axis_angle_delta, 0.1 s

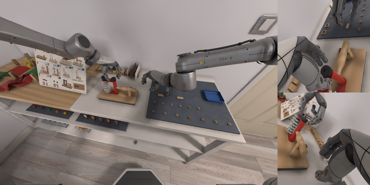R 576 -52 134, 31 28 -91, 66 62 42, 40, tips 14 23 134, 26 79 135, 7 79 136, -11 43 71. L 617 155 162, -1 0 -100, -54 84 0, 40, tips 14 -23 134, 25 -78 135, 6 -79 135, -11 -43 72. Base. Head 0 46. Camera 136 0 531, 70 0 -72, 0 -100 0

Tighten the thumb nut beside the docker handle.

right position: 0.0 0.0 0.0; rotation: -0.81 0.42 -0.40 0.1; gripper: 4.0; thumb: 0.0 -0.1 0.0; ring: 0.0 0.0 0.0
left position: 0.1 0.0 -0.2; rotation: 0.00 -0.05 1.00 9.5; gripper: 4.0; thumb: 0.0 0.0 0.0; middle: 0.0 0.0 0.0; ring: 0.0 0.0 0.0
base: 0.0 0.0 0.0
head: 0.1 0.0
